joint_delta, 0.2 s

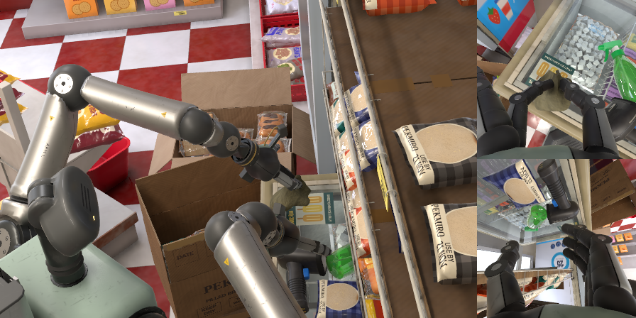R joints -12 115 68 141 -73 27 61, 413 -217 1007, 57 23 -79, -38 92 0, 72, tips 0 -72 145, 23 17 147, 0 18 147, -23 17 147. L joints 137 14 -117 103 -50 3 -109, 623 -37 939, 60 -26 -76, -38 -92 1, 4, tips 0 12 146, 23 -105 127, 0 -10 144, -23 -103 129. Torso joints 478. Camera -379 -1018 2109, 52 60 -61, 69 -71 -11

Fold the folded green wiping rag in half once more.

R500500500500500500500501t500500500i500500500m500500500r500500500 L501503500502503497494496t500497499i500499499m500506497r500500500
